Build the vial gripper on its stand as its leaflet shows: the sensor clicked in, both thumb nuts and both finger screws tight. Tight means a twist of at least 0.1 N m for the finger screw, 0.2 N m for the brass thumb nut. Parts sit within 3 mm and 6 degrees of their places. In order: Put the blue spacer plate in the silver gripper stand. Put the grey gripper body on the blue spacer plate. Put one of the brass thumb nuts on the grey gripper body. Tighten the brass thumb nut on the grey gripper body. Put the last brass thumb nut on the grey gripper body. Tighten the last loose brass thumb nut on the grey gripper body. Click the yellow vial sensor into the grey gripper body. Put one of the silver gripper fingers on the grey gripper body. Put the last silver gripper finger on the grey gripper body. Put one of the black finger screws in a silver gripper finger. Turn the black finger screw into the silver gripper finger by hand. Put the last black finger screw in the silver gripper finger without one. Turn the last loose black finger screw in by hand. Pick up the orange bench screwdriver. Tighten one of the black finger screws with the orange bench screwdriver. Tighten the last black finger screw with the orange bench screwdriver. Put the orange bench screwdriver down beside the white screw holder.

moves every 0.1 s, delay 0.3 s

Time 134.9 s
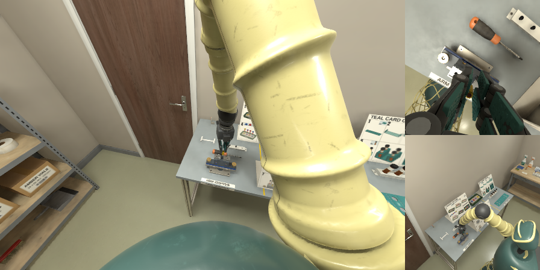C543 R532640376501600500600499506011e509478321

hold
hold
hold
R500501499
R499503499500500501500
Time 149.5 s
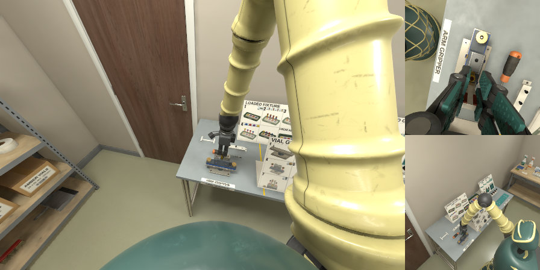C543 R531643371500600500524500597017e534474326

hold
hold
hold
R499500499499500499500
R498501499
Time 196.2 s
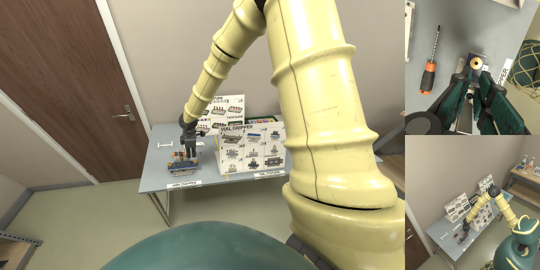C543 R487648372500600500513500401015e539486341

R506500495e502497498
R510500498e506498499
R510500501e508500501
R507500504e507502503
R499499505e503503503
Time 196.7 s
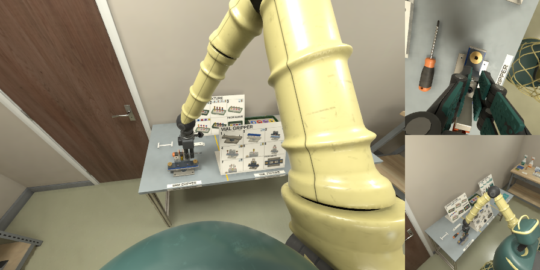C543 R485648370500600500513501401014e537486340

R492500504e498503503
R488500500e493502500
R489500498e491500498
R495500496e493498497
R502500494e498496497
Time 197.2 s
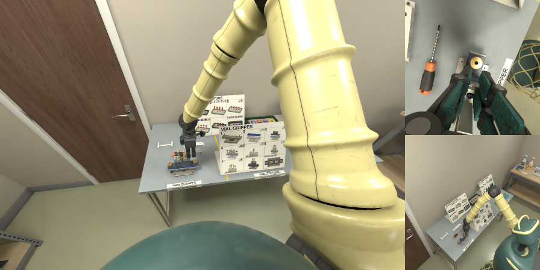C543 R486648371500600500513500401015e539487342

R508500496
R511500499
R509500502
R504500505
R496499505
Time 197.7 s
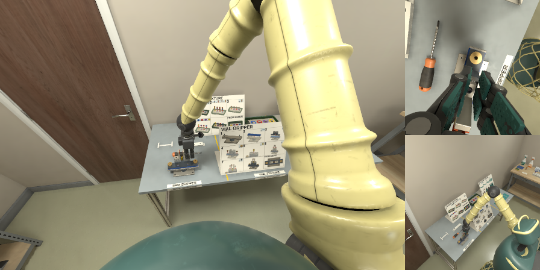C543 R486648370500600501513501401014e538486341

R491500503
R493500500
R498500498
R501499498
hold
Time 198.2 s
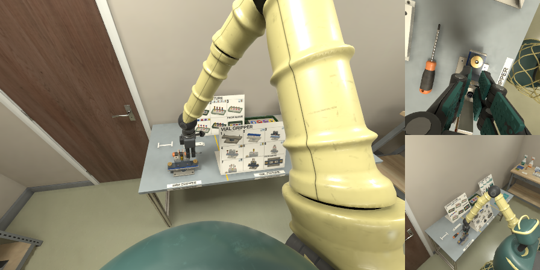C543 R486648371500600500513500401015e538487342

hold
hold
R500501500500500500508
hold
hold
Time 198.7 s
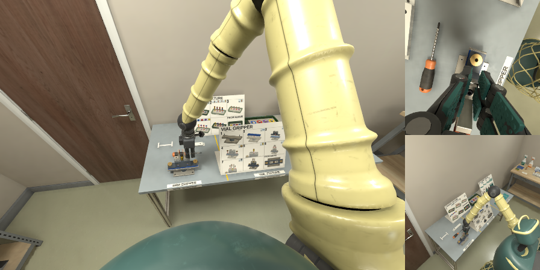C543 R486648371500600500513500401014e538486341

hold
R500497500
R500488500e509494496
R500477500500499500500e517489492
R500468501500493500500e527488491
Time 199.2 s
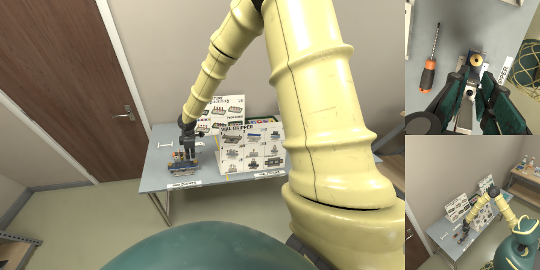C543 R486648371500600500513500401022e538486341

R498467505500484500526e533492495
R496485517500474499500e530509512
R494505529500467499500e524527528
R491522540499462500500e520542538
R490529545500459500500e516550540
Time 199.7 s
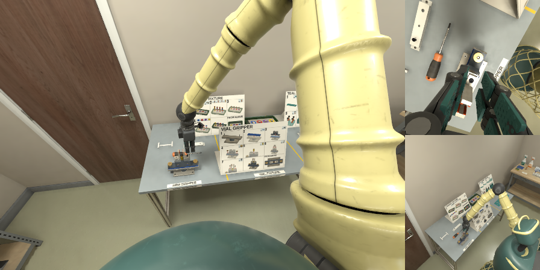C543 R486636372500600501525501403024e548481338

R490530545501459500500e513552538
R490529545501459500500e510552534
R490529546501459500500e507553530
R490530546501459500500e504553527
R490529544501461500500e501550523
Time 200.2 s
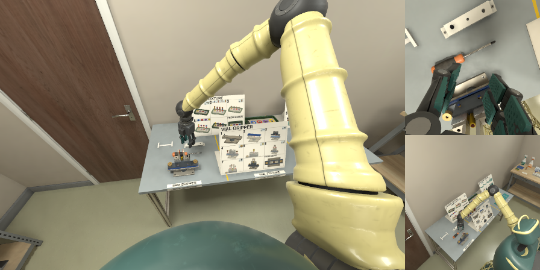C543 R481647394500600500586500449048e559503356

R491526539501464500500e497544518
R492521532501470500500e496536513
R493516525501477500500e497528509
R495511518501484500500
R497507511501490500500
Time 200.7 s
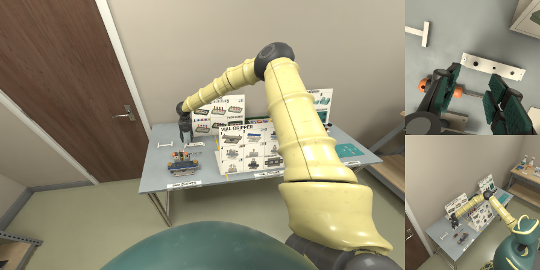C543 R476662417500600500598500517048e561531370

R498503504501495500500
hold
hold
hold
R500509500500500501476
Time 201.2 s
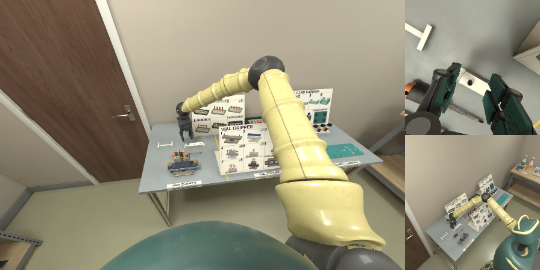C543 R474666424501600500592499539048e559540373

R500517500
R501521500
R500520500
R500515500
R500509500e500508502
